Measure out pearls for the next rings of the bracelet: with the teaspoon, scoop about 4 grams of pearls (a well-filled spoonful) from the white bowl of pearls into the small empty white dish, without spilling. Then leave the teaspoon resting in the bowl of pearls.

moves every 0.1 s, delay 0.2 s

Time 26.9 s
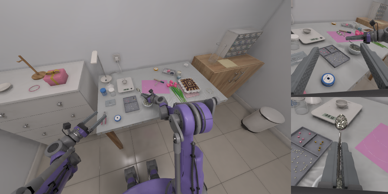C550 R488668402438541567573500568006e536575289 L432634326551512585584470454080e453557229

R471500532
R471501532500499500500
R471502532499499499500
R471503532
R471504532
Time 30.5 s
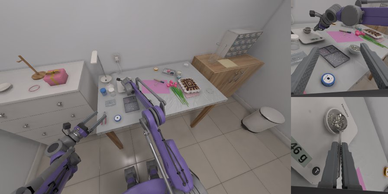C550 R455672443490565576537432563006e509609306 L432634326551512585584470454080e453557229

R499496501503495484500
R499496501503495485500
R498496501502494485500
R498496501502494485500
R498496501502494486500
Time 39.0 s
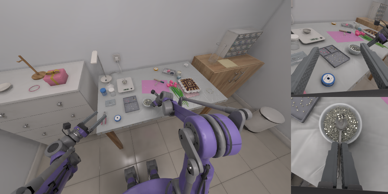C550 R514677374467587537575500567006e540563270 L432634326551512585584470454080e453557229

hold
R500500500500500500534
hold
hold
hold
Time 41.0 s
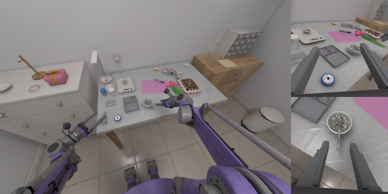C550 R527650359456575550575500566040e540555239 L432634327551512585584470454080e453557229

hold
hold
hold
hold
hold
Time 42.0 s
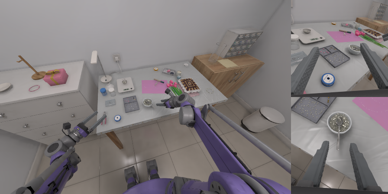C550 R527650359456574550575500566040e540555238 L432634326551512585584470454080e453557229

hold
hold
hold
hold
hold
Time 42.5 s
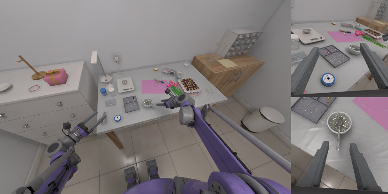C550 R527650359456574550575500566040e540555238 L432634326551512585584470454080e453557229

done
